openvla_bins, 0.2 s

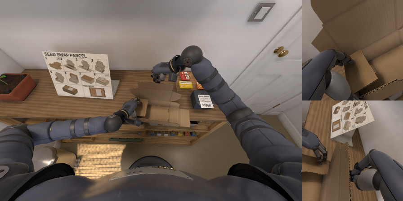R 35 -92 561, -5 51 86, -86 -46 23, 0, tips 13 53 121, 20 41 121, 6 55 126, -13 51 122, -28 53 110. L -78 62 656, 27 33 90, -16 94 -29, 95, tips 15 9 122, 21 -97 126, 4 -105 125, -13 -107 122, -28 -104 102. Base. Head 0 56. Camera 1465, 0 -56 -83

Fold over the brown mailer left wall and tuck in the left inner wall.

128 128 127 128 128 128 0 128 128 128 128 128 128 128 128 128 128 128 128 128 128 128 129 128 129 128 117 133 244 129 128 129 128 128 128 128 128 128 128 128 128 128 128 128 128 128 128 128 128
